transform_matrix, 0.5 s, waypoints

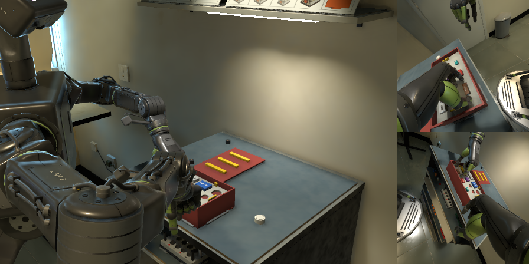R 322 -144 105, 1 0 -100, 37 93 0, 24, tips 15 20 124, 15 74 125, 7 44 74, -10 40 66, -22 39 60. L 331 118 70, -15 -8 -98, -49 87 1, 30, tips 15 -16 124, 14 -78 125, 6 -43 73, -10 -40 63, -21 -39 58. Base. Camera 202 -884 640, 21 90 -38, 97 -24 -2
right matrix: -0.930 0.367 0.006 0.322 0.367 0.930 0.002 -0.144 -0.004 0.004 -1.000 0.105; gripper: 0.024; thumb: 0.015 0.020 0.124; index: 0.015 0.074 0.125; middle: 0.007 0.044 0.074; ring: -0.010 0.040 0.066; little: -0.022 0.039 0.060
left matrix: -0.856 -0.493 -0.155 0.331 -0.487 0.870 -0.076 0.118 0.172 0.010 -0.985 0.070; gripper: 0.030; thumb: 0.015 -0.016 0.124; index: 0.014 -0.078 0.125; middle: 0.006 -0.043 0.073; ring: -0.010 -0.040 0.063; little: -0.021 -0.039 0.058
base: 0.000 0.000 0.000

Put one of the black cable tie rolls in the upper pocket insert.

right matrix: -0.931 0.366 0.007 0.321 0.366 0.931 0.000 -0.143 -0.007 0.002 -1.000 0.105; thumb: 0.015 0.019 0.124; little: -0.021 0.039 0.059
left matrix: -0.855 -0.497 -0.148 0.332 -0.489 0.868 -0.089 0.120 0.173 -0.004 -0.985 0.076; thumb: 0.014 -0.015 0.124; middle: 0.007 -0.043 0.074; ring: -0.010 -0.040 0.066; little: -0.021 -0.039 0.059
base: 0.000 0.000 -0.001
